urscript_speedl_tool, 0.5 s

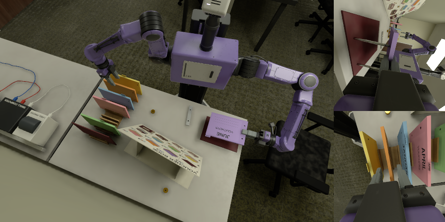R -295 856 616, 24 97 -9, -36 0 -93, 42. L 440 948 329, -93 12 34, -11 -99 4, 10. Base. Camera 1048, 1 90 44, 100 -1 0

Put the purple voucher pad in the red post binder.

speedl(in_tool([0.000, 0.000, 0.000, 0.00, 0.00, 0.00]), a=5) # right
rq_move(140) # right
speedl(in_tool([0.001, 0.002, 0.000, 0.00, 0.00, 0.01]), a=5) # left
rq_move(255) # left
set_base([0.000, 0.000, 0.000])
